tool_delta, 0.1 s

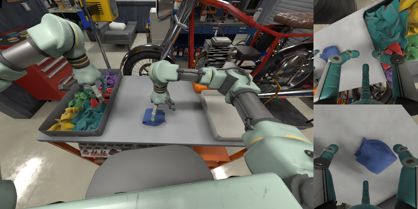R 17 464 351, 1 100 0, -100 1 -6, 141, tips 0 -78 147, 68 39 147, -68 39 146. L -260 336 336, 0 100 0, -99 0 -12, 36, tips 0 26 147, 23 -13 147, -23 -13 147. Base. Head -7 50. Camera 1416, 0 77 64, 100 0 0

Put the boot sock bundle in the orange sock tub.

R503511549500500500500t500500500i500500500m500500500 L500500500500500500501t500500500i500499500m499500500 B500500500
